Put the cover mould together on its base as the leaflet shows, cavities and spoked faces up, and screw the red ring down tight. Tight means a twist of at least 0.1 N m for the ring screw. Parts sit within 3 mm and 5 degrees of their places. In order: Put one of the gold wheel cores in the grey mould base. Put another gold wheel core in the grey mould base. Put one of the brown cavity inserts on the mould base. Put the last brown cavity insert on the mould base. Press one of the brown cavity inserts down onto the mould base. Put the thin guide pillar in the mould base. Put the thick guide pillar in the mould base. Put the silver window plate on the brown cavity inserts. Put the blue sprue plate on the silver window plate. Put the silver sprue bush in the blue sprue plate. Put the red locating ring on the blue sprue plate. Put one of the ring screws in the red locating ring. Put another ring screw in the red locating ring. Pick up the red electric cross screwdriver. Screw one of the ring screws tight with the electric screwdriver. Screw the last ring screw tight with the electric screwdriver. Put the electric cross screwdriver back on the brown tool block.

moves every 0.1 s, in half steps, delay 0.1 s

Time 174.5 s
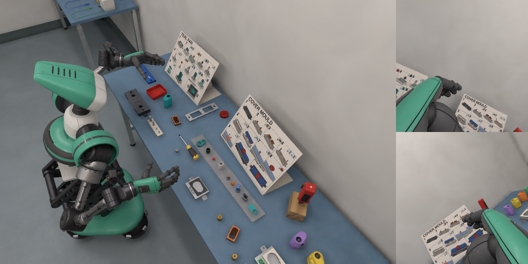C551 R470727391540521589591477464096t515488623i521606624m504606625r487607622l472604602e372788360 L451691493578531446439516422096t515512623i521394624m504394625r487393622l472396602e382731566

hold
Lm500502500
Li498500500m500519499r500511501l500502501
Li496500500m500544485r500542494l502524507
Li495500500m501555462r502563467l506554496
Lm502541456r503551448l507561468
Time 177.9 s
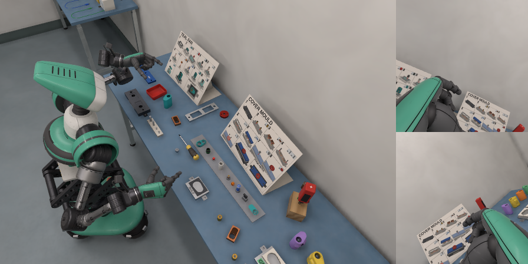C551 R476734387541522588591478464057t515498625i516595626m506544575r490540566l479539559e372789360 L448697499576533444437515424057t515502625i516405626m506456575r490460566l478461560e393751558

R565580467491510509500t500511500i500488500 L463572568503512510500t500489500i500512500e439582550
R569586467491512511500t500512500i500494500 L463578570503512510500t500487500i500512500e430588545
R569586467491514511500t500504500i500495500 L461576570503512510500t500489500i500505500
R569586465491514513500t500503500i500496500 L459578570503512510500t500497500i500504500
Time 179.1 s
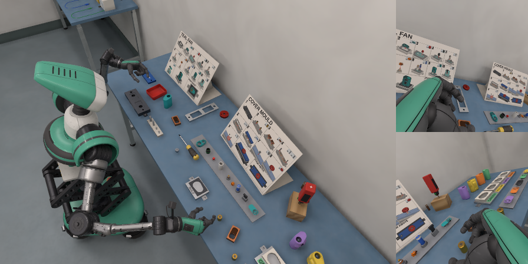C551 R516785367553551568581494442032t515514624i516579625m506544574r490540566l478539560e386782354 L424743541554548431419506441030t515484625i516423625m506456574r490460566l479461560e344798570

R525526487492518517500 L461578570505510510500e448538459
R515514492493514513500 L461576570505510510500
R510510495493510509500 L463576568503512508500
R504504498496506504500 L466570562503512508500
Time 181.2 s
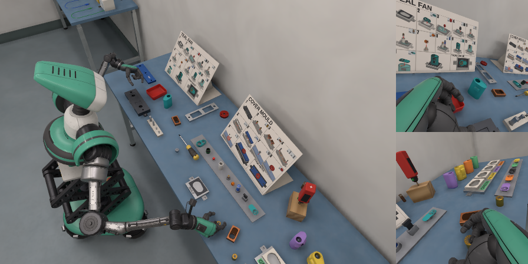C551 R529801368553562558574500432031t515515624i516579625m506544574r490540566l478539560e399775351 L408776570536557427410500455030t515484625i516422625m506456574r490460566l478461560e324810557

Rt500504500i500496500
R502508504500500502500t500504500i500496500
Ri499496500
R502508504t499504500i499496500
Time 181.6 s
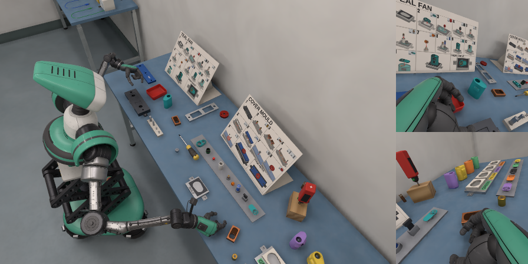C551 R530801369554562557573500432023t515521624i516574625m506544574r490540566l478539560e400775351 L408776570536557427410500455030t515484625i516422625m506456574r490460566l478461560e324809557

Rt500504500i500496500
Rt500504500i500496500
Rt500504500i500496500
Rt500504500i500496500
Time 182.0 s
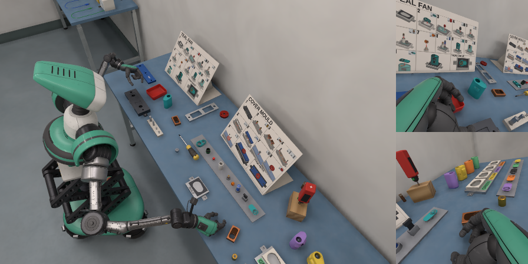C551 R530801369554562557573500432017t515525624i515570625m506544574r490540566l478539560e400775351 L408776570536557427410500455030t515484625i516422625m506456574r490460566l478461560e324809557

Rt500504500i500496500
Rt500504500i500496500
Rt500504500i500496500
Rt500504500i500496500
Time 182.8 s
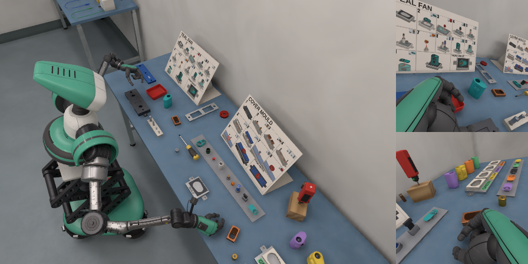C551 R530801369554562557573500432001t515535624i516559626m506544574r490540566l478539560e401775351 L408776570536557427410500455030t515484625i516422625m506456574r490460566l478461560e324809557

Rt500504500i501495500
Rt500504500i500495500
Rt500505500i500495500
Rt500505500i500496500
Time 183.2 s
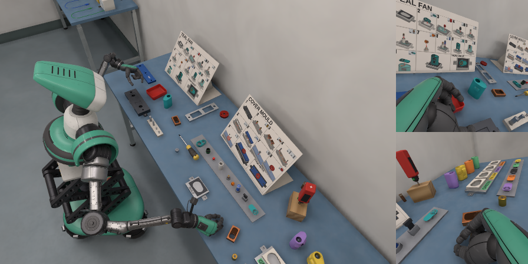C551 R530801369554562557573500432000t515539624i516554626m506544574r490540566l478539560e401775351 L408776570536557427410500455030t515484625i516422625m506456574r490460566l478461560e324809557

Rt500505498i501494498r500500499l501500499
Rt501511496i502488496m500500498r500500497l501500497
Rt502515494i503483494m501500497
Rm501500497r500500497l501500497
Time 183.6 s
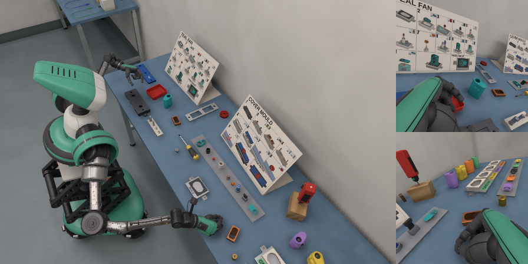C551 R530801369554562557573500432000t515542624i517552626m506544572r490540565l479539558e401775351 L408776570536557427410500455030t515484625i516422625m506456574r490460566l478461560e324809557

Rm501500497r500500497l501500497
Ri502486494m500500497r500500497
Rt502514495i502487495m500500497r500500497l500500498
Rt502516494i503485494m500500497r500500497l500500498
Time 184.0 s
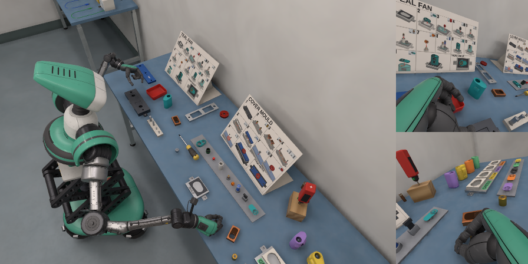C551 R530801369553562557573500432000t515541624i517551625m506544569r490540561l479539555e401775351 L408776570536557427410500455030t515484625i516422625m506456574r490460566l478461560e324809557

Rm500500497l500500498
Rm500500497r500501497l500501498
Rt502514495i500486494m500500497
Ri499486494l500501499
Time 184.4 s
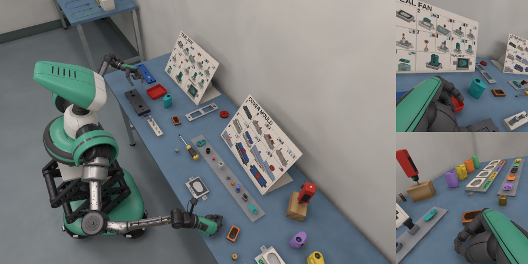C551 R530801370553562557573500432000t515542624i520551626m506544565r491540558l479540552e401775351 L408776570536557427410500455030t515484625i516422625m506456574r490460566l478461560e324809557

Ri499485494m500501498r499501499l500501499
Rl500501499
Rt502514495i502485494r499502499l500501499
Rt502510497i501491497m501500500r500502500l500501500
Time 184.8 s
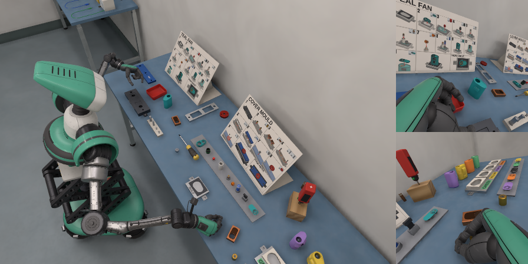C551 R530802370553562558573500432000t514541624i517550625m506545563r490542556l478541551e401775351 L408776570536557427410500455030t515484625i516422625m506456574r490460566l478461560e324809557

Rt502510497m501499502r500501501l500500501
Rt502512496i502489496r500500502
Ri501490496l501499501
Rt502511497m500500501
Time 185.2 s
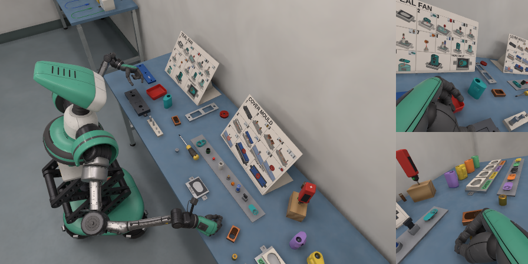C551 R530801370553562558573500432000t514541625i517551625m507544565r490542557l478541552e401775351 L408776570536557427410500455030t515484625i516422625m506456574r490460566l478461560e324809557

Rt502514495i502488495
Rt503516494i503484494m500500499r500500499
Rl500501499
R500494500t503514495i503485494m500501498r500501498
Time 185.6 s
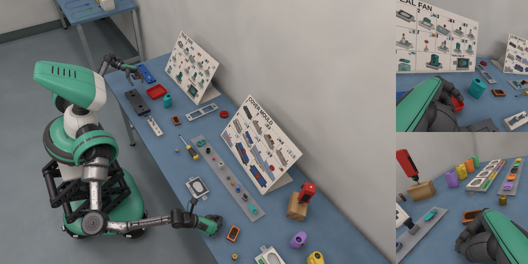C551 R530801370553562558573500432000t514542624i517551625m507544564r490542557l479541552e401775351 L408776570536557427410500455030t515484625i516422625m506456574r490460566l478461560e324809557

R500480498t502512496i502488496m500501500r500501499
R493466489t502505498i500495498m500500502r500500501l501499501
R483460474t501489500i498511501m500499506l501498503
R472466459t502477501i498527501m500500506r500499505l500499505
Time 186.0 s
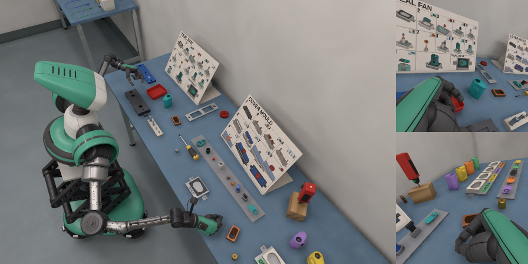C551 R529797368553562558573500432000t514541624i517552626m507545565r490543557l479541552e400775351 L408776570536557427410500455030t515484625i516422625m506456574r490460566l478461560e324809557

R467476449t501474500i498524500m500500506r500498508l500499504
R467486449i499518499m500499505
R471490455m500499504r500498503l500500502
R479494466r500500502l500500502e480502500
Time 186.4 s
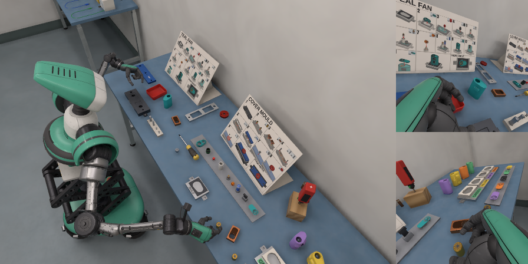C551 R522792358553562558573501432030t515515624i515578626m507543573r490540565l478540557e393776351 L408776570536557427410500455030t515484625i516422625m506456574r490460566l478461560e324809557

R485498475r500500501e486498499
R490500485e492498499
Rl500500501e494502501
hold
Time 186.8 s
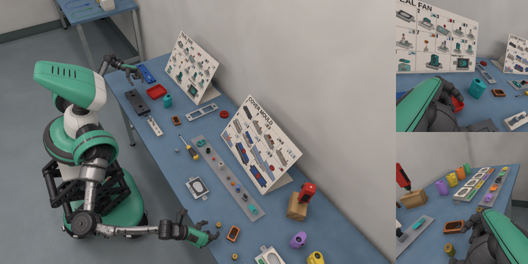C551 R520792354553562558573501432032t515514624i515579626m507543574r490540566l478540559e391776351 L408776570536557427410500455030t515484625i516422625m506456574r490460566l478461560e324810557

hold
Rl501499501
R504504502
R513514509
R522524516
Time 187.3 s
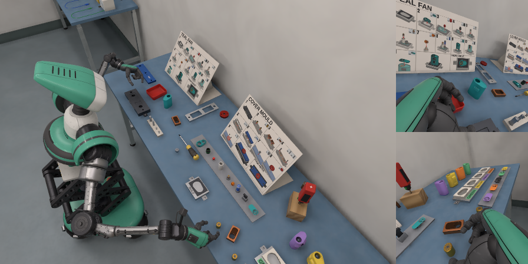C551 R520793355553562558573501432032t515514624i515579626m507543574r490540566l479539560e392776351 L408776570536557427410500455030t515484625i516422625m506456574r490460566l478461560e324809557

R528532519500500498500
R530534521
R526530519e524494500
R520522518t500505500i500495500
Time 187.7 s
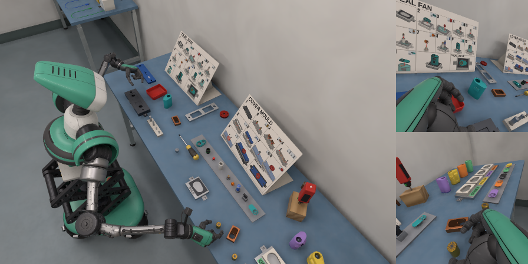C551 R526799358553561558574500432032t515514624i515579626m507543574r490540566l479539560e397776351 L408776570536557427410500455030t515484625i516422625m506456574r490460566l478461560e324809557

R514516515
R509510509t500505500i500495500
R505504506t500504500i500494500
Rt500504500i500494500
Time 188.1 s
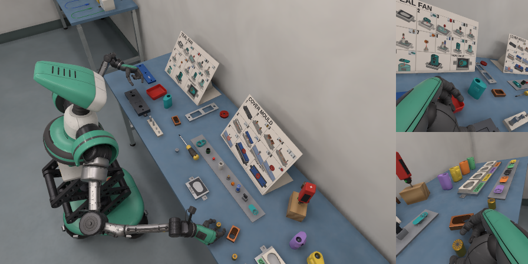C551 R529802361554562558573500432025t515519624i515574626m507543574r490540566l479539560e399775351 L408776570536557427410500455030t515484625i516422625m506456574r490460566l478461560e324809557

Rt500504500i500494500
Rt500504500i500494500
Rt500504500i500494500
Rt500504500i500494500
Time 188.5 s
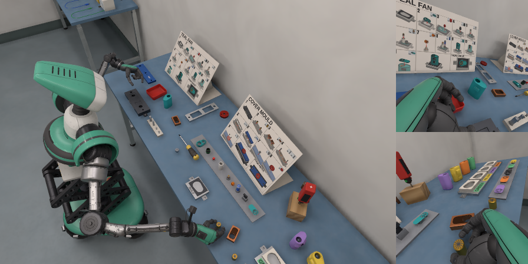C551 R529802361554562558573500432016t515524624i515566626m507543574r490540566l479539560e399776351 L408776570536557427410500455030t515484625i516422625m506456574r490460566l478461560e324809557

Rt500504500i500494500
Rt500505500i501494500
Rt500499500i501493500
Rt500502499i501496499
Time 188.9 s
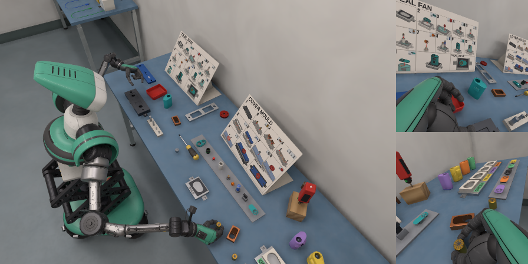C551 R529802361554561558573500432010t515527625i516560626m507543574r490540566l479539560e399776351 L408776570536557427410500455030t515484625i516422625m506456574r490460566l478461560e324809557

Rt501509498i501492497m500500499r500500498l500500499
Rt501516496i501488495m500500497r500500497l500500497
Rt501517496i502487495l501500497
Ri502486495m500500497r500500497
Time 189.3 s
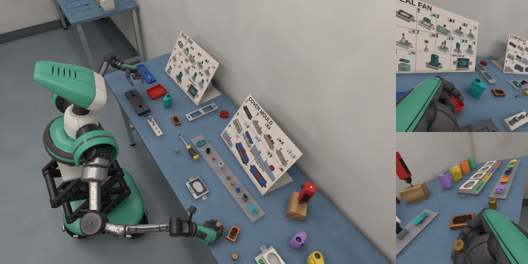C551 R529802361554562558573500432008t515528624i516558626m507544572r490540564l479539558e399776351 L408776570536557427410500455030t515484625i516422625m506456574r490460566l478461560e324809557

Rm500500497r500500497l501501497
Rm500500497
Rm500500497r500500497l500500498
Rt501510498i502491497m500500499r500500499
Rt500502500i500498500m500500501r500500501l500500501
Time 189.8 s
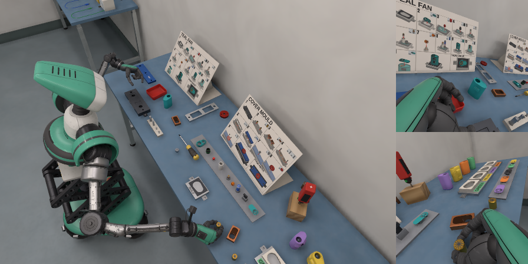C551 R529802361554562558573500432008t515528624i516558626m507544568r491540560l479539554e399776351 L408776570536557427410500455030t515484625i516422625m506456574r490460566l478461560e324809557

Rt500499500i500501500m500500502
Rt500499500i500501500
Rt500498499i500502499
Rt500498500i499502500
Rt500494500i499510500m500500501r500500502l500500501
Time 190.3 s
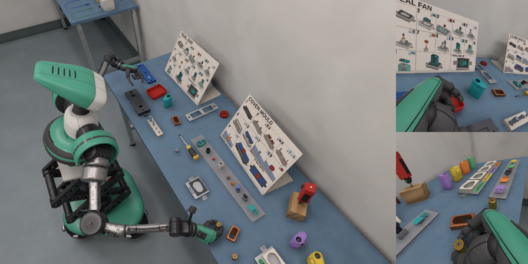C551 R529802361554562558573500432011t515526625i516560626m507544570r491540561l479540555e399776351 L408776570536557427410500455030t515484625i516422625m506456574r490460566l478461560e324809557

Rt500496500i499509500m500500502l500500502
Rt500499500r499500503l500499502
Rt500503500i500502500m499500502l500500502
Rm499500502r500500502l500500502
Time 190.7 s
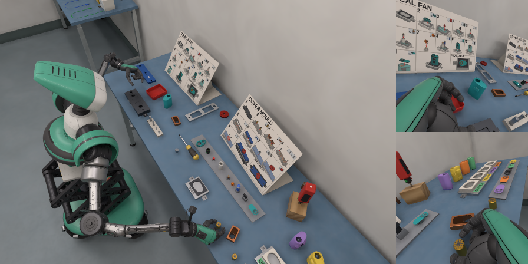C551 R529802361554562558573500432020t515521624i515569626m507544571r490540564l479539557e399776351 L408776570536557427410500455030t515484625i516422625m506456574r490460566l478461560e324809557

hold
R498500498m500500502
R496500496
R495500494502500500500t500505500i500494500
hold
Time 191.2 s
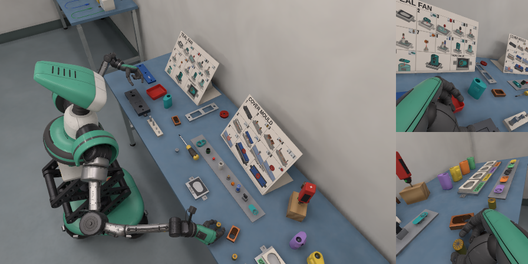C551 R528802361554561558573500432017t515524625i515570626m506544574r490540566l479539559e398776351 L408776570536557427410500455030t515484625i516422625m506456574r490460566l478461560e324809557

Rt500505500i500493500
Rt500499500i501493500
Ri501493500
Rt500504499i500496499
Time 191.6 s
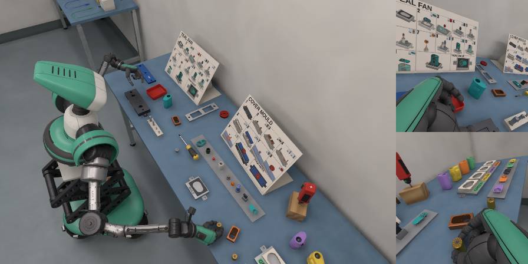C551 R528802360554561558573500432011t515527625i516562626m506544574r490540566l479539559e398776351 L408776570536557427410500455030t515484625i516422625m506456574r490460566l478461560e324809557

Rt501512497i501494497m500500498r500501499l500500499
Rt502518496i502490496m500500497r500500497l501500497
Rt502517495i502487495
Rt502515496i502485495m500500497r500500497
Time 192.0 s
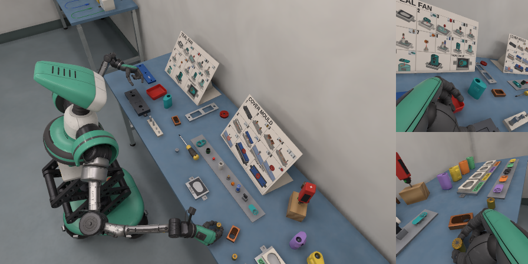C551 R528802360554561558573500432008t515529624i516562626m506544573r490540564l479539558e398776351 L408776570536557427410500455030t515484625i516422625m506456574r490460566l478461560e324809557

Rm500500497r500500497l500500498
Rm500500497l500500498
Rm500500497r500500497l500501498
hold
Rm500500497r500501497l500501498
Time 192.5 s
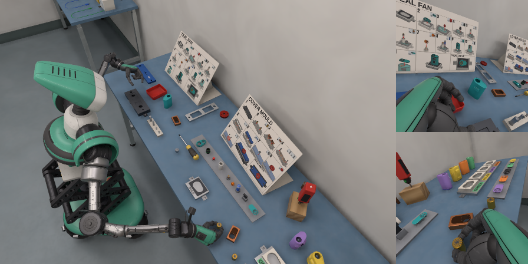C551 R528802360554561558573500432008t515530624i515561626m506544567r491540559l479540553e398776351 L408776570536557427410500455030t515484625i516422625m506456574r490460566l478461560e324809557

hold
Rm500500497r499501498l500501498
hold
Rm500501497r499501499l500501499e503520508
R500498500e502544518
Re505560528
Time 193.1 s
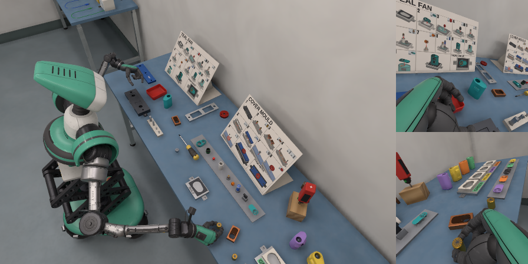C551 R528802360554561558573500432008t515530624i515561626m507545564r490541557l478541552e398777352 L408776570536557427410500455030t515484625i516422625m506456574r490460566l478461560e324809557

R500498502r500502499e509564533
Re514564539
R500500502e516562543
Re521558546
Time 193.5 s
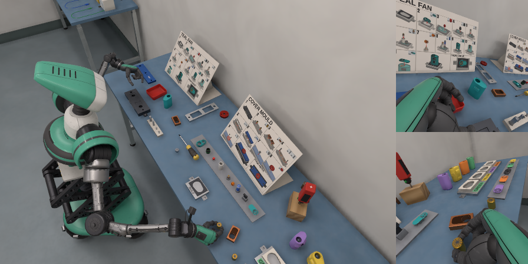C551 R528802360554561558573500432008t515530624i515561626m507545562r490543556l478542551e400789358 L408776570536557427410500455030t515484625i516422625m506456574r490460566l478461560e324810557

R500500502e525556550
R500498502e527552554
Re532548557
Re534542559
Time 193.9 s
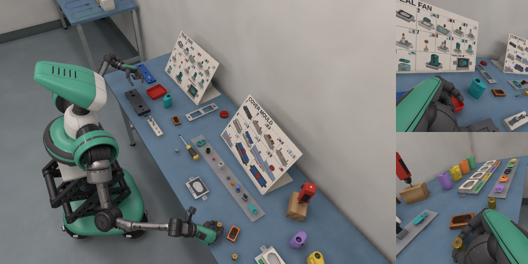C551 R528802360554561558573501432008t515530624i515561626m507545562r490543556l478542551e407803371 L408776570536557427410500455030t515484625i516422625m506456574r490460566l478461560e324809557

R502498500e538538560
Re535528553
hold
hold
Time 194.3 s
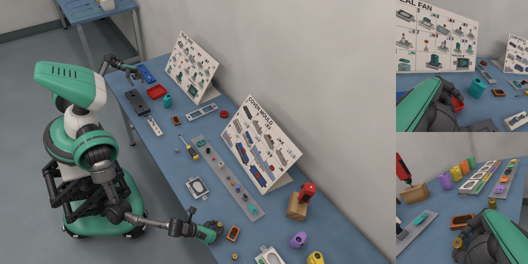C551 R528802360554561558573501432008t515530624i515561626m507545562r490543556l478542551e412808379 L408776570536557427410500455030t515484625i516422625m506456574r490460566l478461560e324810557

R498498500
hold
hold
R500484502
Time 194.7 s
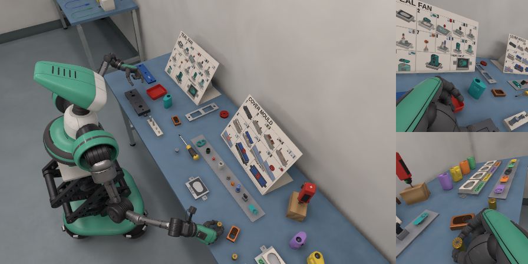C551 R528802360554561558573501432008t515530624i515561626m507545562r490543556l478542551e413809380 L408776570536557427410500455030t515484625i516422625m506456574r490460566l478461560e324810557

R501466510
R503452534
R506448562
R511446585
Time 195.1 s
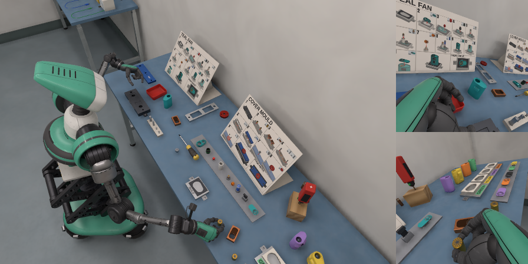C551 R529797363554561558573501432008t515530624i515561626m507545562r490543556l478542551e414808380 L408776570536557427410500455030t515484625i516422625m506456574r490460566l478461560e324810557

R514446599
R513448605
R509450606500498498500
R499456607
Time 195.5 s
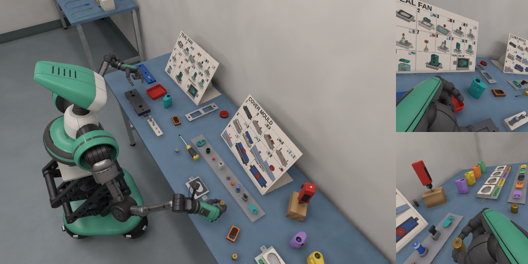C551 R532785385554561558573501432008t515530624i515561626m507545562r490543556l478542551e420808383 L408776570536557427410500455030t515484625i516422625m506456574r490460566l478461560e324810557

R489460610
R477468609
R465476608
R452484605
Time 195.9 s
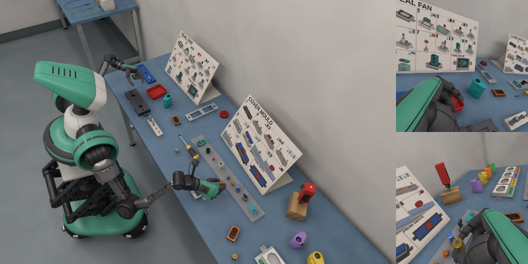C551 R530779404554561558573500432008t515530624i515561626m507545562r490543556l478542551e422808386 L408776570536557427410500455030t515484625i516422625m506456574r490460566l478461560e324810557

R444492602
R440496599
R437498597e494510519
R435496597502500500500e500508518
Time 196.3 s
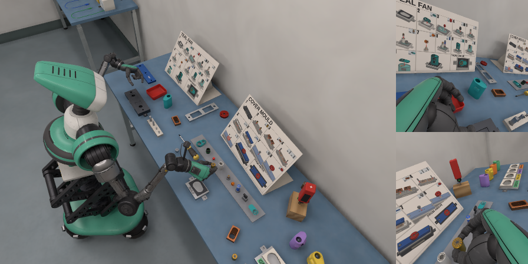C551 R519777428554561558573500432008t515530624i515561626m507545562r490543556l478542551e421812392 L408776570536557427410500455030t515484625i516422625m506456574r490460566l478461560e324809557

R435498597e506506521
R438498599e513506529
R438498599e520502534
R438498599e522500540
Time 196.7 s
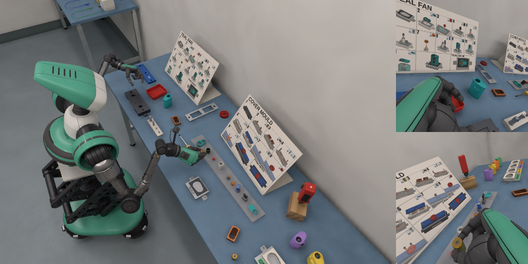C551 R506777448554561557573500431008t515530624i515561626m507545562r490543556l478542551e423813397 L408776570536557427410500455030t515484625i516422625m506456574r490460566l478461560e324810557

R437498597e527500548
R437498597e528498558
R436502599e527500566
R436502599e521498572
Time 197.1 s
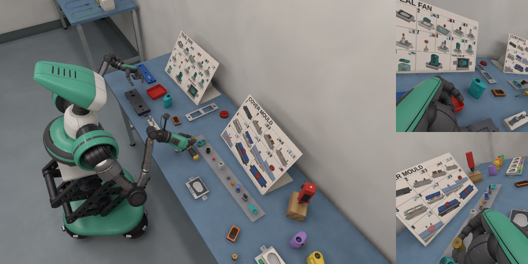C551 R495778465555561557573499431008t515530624i515561626m507545562r490543556l478542551e427813404 L408776570536557427410500455030t515484625i516422625m506456574r490460566l478461560e324810557

R438506599e514498575
R439512597e492506585
R439516595e475512589
R441516588502498502500e474508579
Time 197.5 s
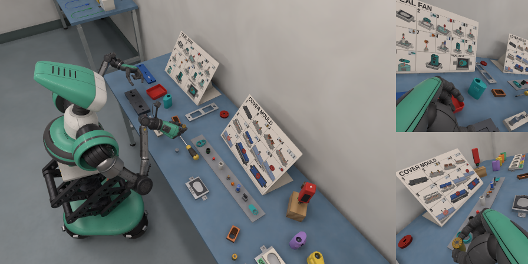C551 R481780488555561557573499431008t515530624i515561626m507545562r490543556l478542551e428814424 L408776570536557427410500455030t515484625i516422625m506456574r490460566l478461560e324810557

R446516582e482500564
R457516569e485496550
R463514556500500502500e486496542
R472510543
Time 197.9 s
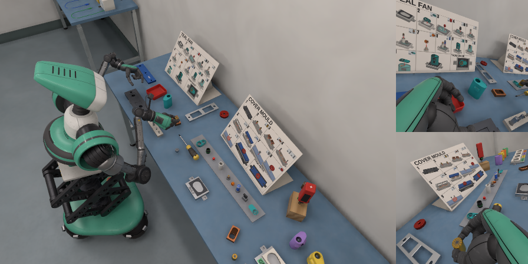C551 R472783502554561557573500431008t515530624i515561626m507545562r490543556l478542551e426814433 L408776570536557427410500455030t515484625i516422625m506456574r490460566l478461560e324810557

R479508532
R488504517
hold
hold
